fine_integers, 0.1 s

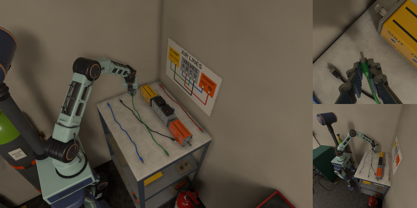R 540 390 950, 16 29 -94, 87 -50 0, 13. Base. Camera 132 -599 1947, 37 59 -72, 86 -51 2
53981,38956,94998,-25416,-14753,-4324,1326,0,0,0

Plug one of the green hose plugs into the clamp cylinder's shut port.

53477,39249,95998,-27267,-11946,-4578,47,-16,-25,2
